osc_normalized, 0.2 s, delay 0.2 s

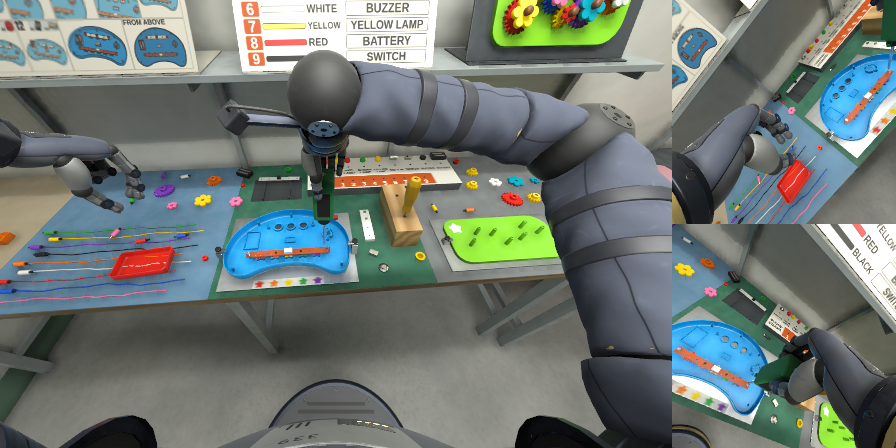R 476 35 251, 0 0 -100, 100 8 0, 35, tips 16 21 124, 20 72 125, 4 72 126, -12 71 122, -28 67 109. L 420 360 268, 0 0 -100, -97 25 0, 19, tips 15 -30 124, 24 -64 126, 7 -63 126, -10 -40 66, -22 -39 60. Base. Head 0 49. Camera 129 0 534, 66 0 -75, 0 -100 0

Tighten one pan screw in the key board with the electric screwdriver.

[0.002, -0.005, -0.012, -0.014, 0.000, 0.000, 0.57, 0.000, 0.000, 0.000, 0.000, 0.000, 0.000, 0.000, 0.000, 0.000, 0.000, 0.000, 0.000, 0.000, 0.000, 0.000, 0.000, 0.000, 0.000, 0.000, 0.000, 0.000, 0.61, 0.000, 0.000, 0.000, 0.000, 0.000, 0.000, 0.000, 0.000, 0.000, 0.000, 0.000, 0.000, 0.000, 0.000, 0.000, 0.000, 0.000, 0.000, 0.000, 0.000]
